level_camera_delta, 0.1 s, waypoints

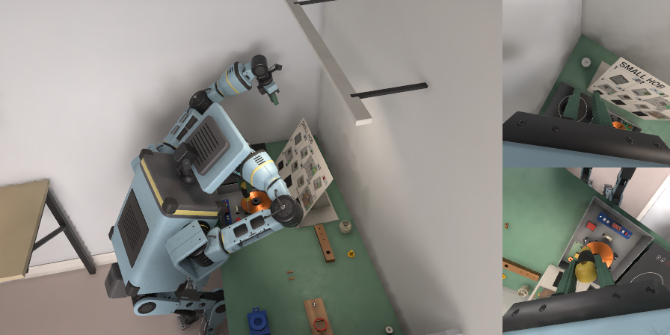R -121 1236 1190, 1 100 1, -79 0 61, 31. L 21 1101 1605, 27 96 12, 44 -1 -90, 22. Base. Camera 1454, -5 68 73, 100 8 0

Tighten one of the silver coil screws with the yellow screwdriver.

R499507501500548500491 L500500500 B500501500
